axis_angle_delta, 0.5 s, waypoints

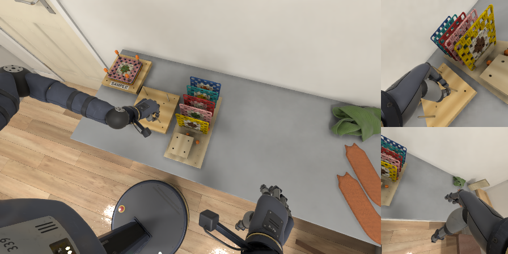R 431 -263 307, 0 0 -100, 100 0 0, 96, tips 15 -12 123, 21 106 124, 4 106 125, -13 107 122, -28 104 102. L 479 211 96, 7 2 -100, -99 -10 -7, 0, tips 15 -35 125, 17 -52 126, 6 -44 67, -10 -42 60, -21 -40 54. Base. Camera 368 -139 794, 23 27 -93, 67 -74 -5

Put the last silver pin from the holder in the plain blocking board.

right position: 0.0 0.0 0.0
left position: 0.1 0.0 -1.1; rotation: 0.00 0.71 -0.70 0.7; gripper: 0.1; thumb: 0.1 -0.6 -0.2; index: 0.0 0.1 -0.1; middle: 0.0 0.0 0.0; ring: 0.0 0.0 0.0; little: 0.0 -0.1 -0.1
base: 0.0 0.0 0.0
